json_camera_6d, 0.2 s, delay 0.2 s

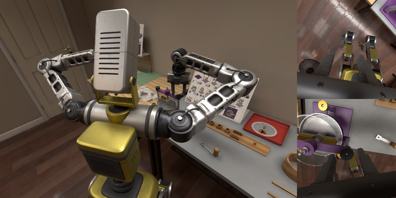R 166 -30 815, 9 84 54, 90 15 -40, 48. L -200 -35 801, 10 84 54, 93 11 -35, 48. Base. Camera 704, -10 -84 -54
{"right": {"position": [0.166, -0.030, 0.815], "rotation": [0.417, -0.524, 0.743, 0.904, 0.155, -0.398], "gripper": 0.048}, "left": {"position": [-0.200, -0.035, 0.801], "rotation": [0.349, -0.535, 0.770, 0.932, 0.111, -0.346], "gripper": 0.048}, "base": [0.000, 0.000, 0.000]}

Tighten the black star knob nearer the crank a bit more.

{"right": {"position": [0.167, -0.018, 0.823], "rotation": [0.052, -0.542, 0.839, 0.994, -0.050, -0.094], "gripper": 0.048}, "left": {"position": [-0.200, -0.035, 0.801], "rotation": [0.349, -0.534, 0.770, 0.932, 0.111, -0.346], "gripper": 0.048}, "base": [0.000, 0.000, 0.000]}
